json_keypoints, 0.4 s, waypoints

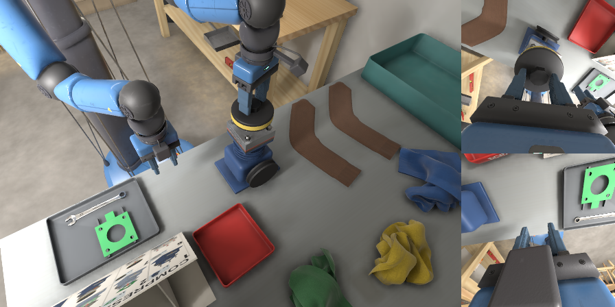R 491 -224 1011, 0 0 -100, -45 -89 0, 40. L 638 -36 1147, 0 0 -100, -19 -98 0, 48. Base. Camera 827 -452 1589, -29 49 -82, 86 51 0
{"right": {"points": [490.8, -224.2, 1131.1, 504.1, -197.8, 1011.0, 477.4, -251.1, 1011.1]}, "left": {"points": [638.5, -35.9, 1267.4, 631.7, -69.1, 1147.3, 644.6, -2.3, 1147.4]}, "base": [0.0, 0.0, 0.000]}

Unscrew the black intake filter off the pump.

{"right": {"points": [490.9, -224.3, 1130.9, 504.2, -197.9, 1010.9, 477.5, -251.3, 1011.0]}, "left": {"points": [638.9, -35.1, 1267.6, 635.5, -49.3, 1147.6, 641.5, -21.9, 1147.5]}, "base": [-0.1, 0.0, 0.000]}
